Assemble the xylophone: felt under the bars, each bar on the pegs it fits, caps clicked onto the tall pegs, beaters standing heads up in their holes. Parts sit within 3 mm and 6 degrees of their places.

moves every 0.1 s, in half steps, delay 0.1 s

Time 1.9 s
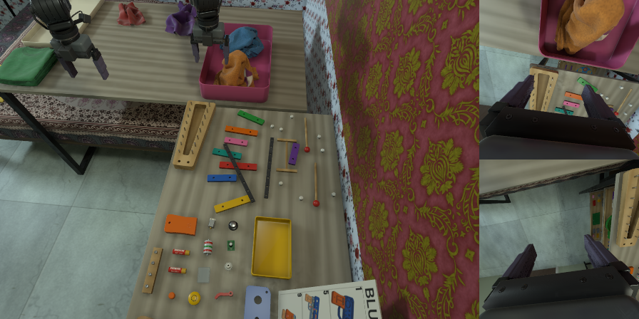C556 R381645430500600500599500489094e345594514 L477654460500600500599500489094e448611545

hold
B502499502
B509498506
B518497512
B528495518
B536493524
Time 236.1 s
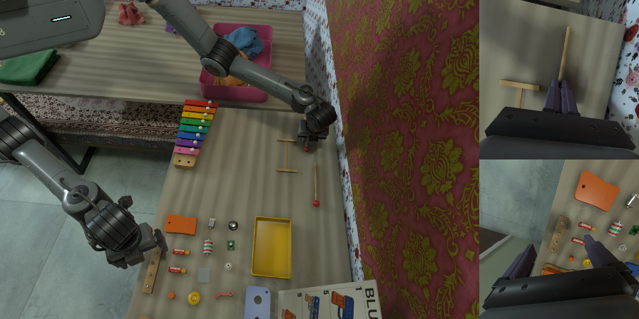C556 R438680299500600500592500540094e366629353 L562702408504594534599500489006e486631433

L502466501
L500450500500498500500
L497444497498494499500
L495454495495488497500
L492466494493482496500
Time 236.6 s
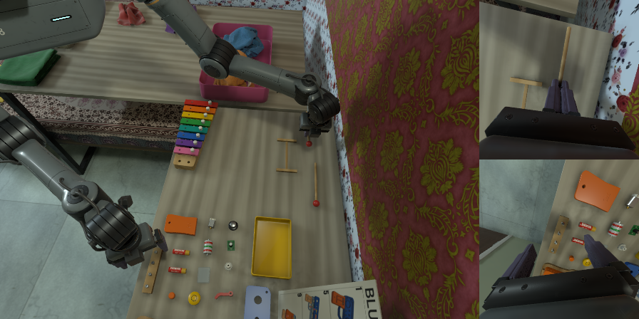C556 R438680299500600500592500540094e366629353 L562690407504595532600499492006e483633432

L487478491490476494500
L485484490488472493500
L487488489485470492500
L487488491485470492500
L487488491487472491500
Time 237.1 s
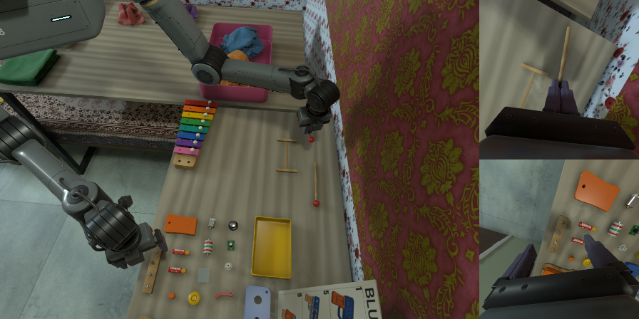C556 R438680299500600500592500540094e366629353 L559684405503598522598493518006e475637429

L487488489487472491500
L487488489485470492500
L487488491485470492500
L489486491487472491500
L489486489487472491500
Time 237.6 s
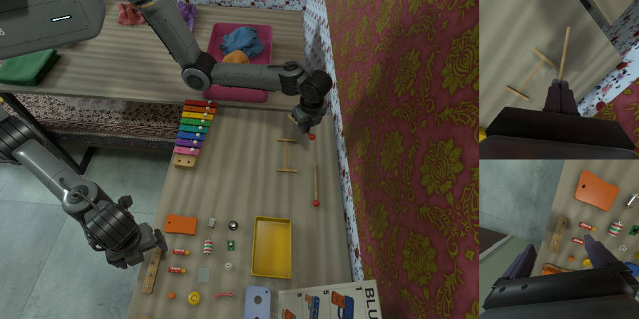C556 R438680299500600500592500540094e366629353 L555681402507599510588489546006e467640427

L489486489485472492500
L489486491485472492500
L489486491485470492500
L489486491487470491500
L489488491488472493500
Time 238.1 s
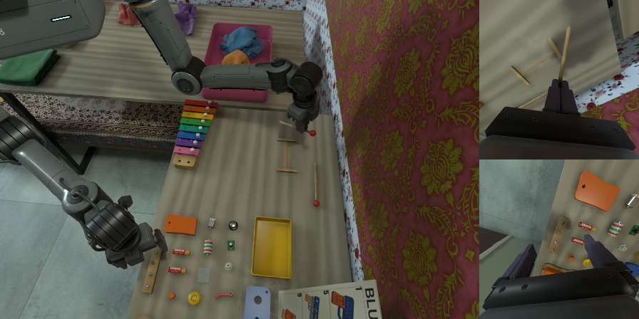C556 R438680299500600500592500540094e366629353 L552677399515599499571490570006e459643426

L489488491486472494500
L489486491485472492500
L489486491487472491500
L487486491487472489500
L484486488486476487500
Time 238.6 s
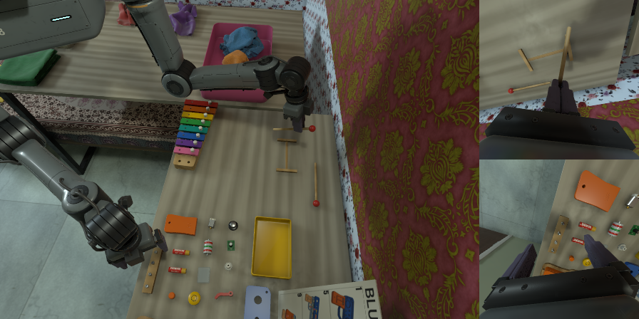C556 R438680299500600500592500540094e366629353 L549673397524597492549496587006e451644426

L476486482485482483500
L467486480486488479500
L460486476487494475500
L457484473488498472500
L456482471488500470500
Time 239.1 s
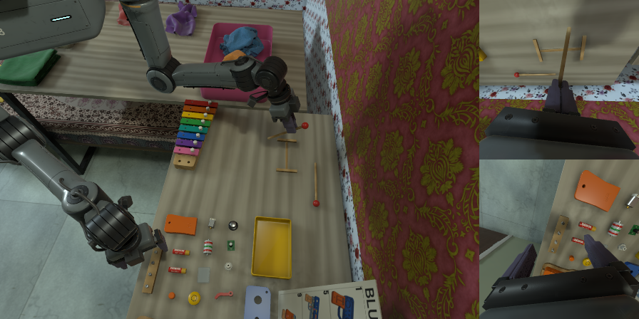C556 R438680298500600500592500540094e366629353 L540669391544588483536500593006e437645440

L457480473488500470500
L459482472488500472500e567448664
L461486473489502476500e607432638
L461488473490502478500e624432588
L462490477490502480500e600456530
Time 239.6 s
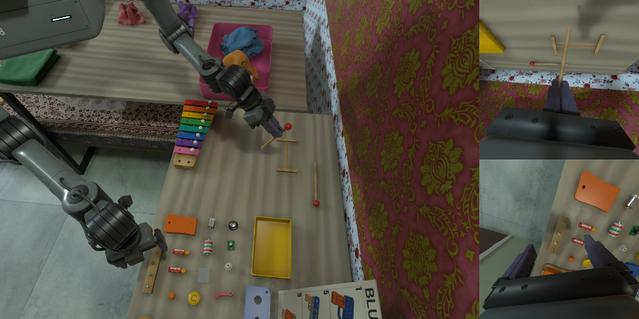C556 R438680299500600500592500540094e366629353 L529664384565572475536500593006e457631478

L464490481492500479500e556488491
L459488480492500477500e512514470
L455484479491500474500e474526468
L445486482491504475500e460522484
L436488485490510480500e465506508
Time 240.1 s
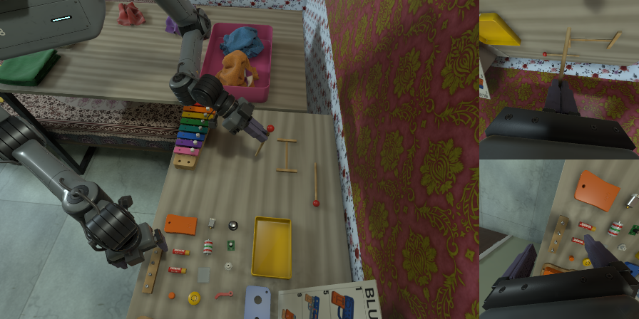C556 R438680298500600500592500540094e366629353 L517660378578553468538500592006e459632474

L429492491492520486500e479488531
L421498499493526491500e495470549
L416502503496530495500e507460554
L412502504496532495500e512456551
L411502502496532495500
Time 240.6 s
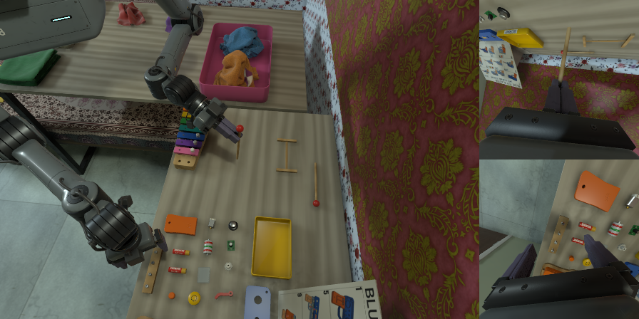C556 R438680299500600500592500540094e366629353 L495659376574543448557501582006e457625486

L412504504497534497500
L414506505497534497500
L417506507497532497500
L419508508498532499500
L424510509498534499500
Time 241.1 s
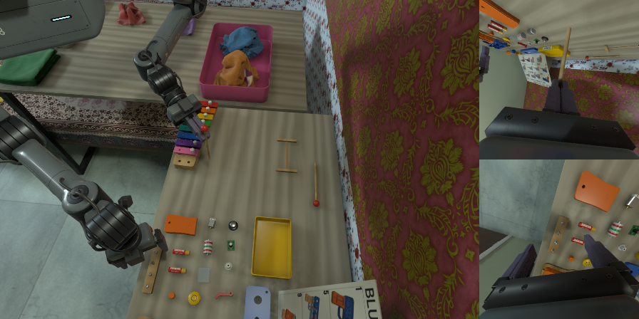C556 R438680299500600500592500540094e366629353 L471660378556539426580500560006e461615494

L434512510499532498500
L446514509500526500500
L464516506500518500500
L484518502
L498514501
